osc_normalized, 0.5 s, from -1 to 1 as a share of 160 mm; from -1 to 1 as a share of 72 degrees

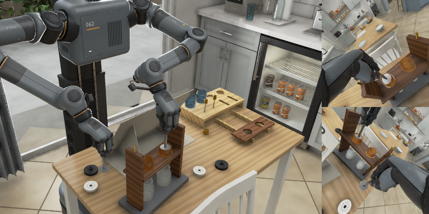R 465 -244 219, 0 0 -100, 94 35 0, 0, tips 17 37 123, 24 55 124, 6 52 125, -14 43 56. L 561 -36 278, 5 -2 -100, -100 -3 -5, 0, tips 16 -39 124, 24 -58 125, 6 -49 123, -14 -42 56. Base. Camera 1259 -703 937, -64 58 -51, 66 75 3

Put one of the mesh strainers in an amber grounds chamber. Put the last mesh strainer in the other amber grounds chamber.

[0.000, 0.000, 0.000, 0.000, 0.000, 0.000, 1.00, -0.011, -0.003, 0.003, 0.000, 0.000, 0.000, 0.000, 0.000, 0.000, 0.000, 0.000, 0.000, 0.003, -0.001, -0.079, 0.000, 0.000, 0.000, 1.00, 0.000, 0.000, 0.000, 0.000, 0.000, 0.000, 0.000, 0.000, 0.000, 0.000, 0.000, 0.000, 0.000, 0.000, 0.000]
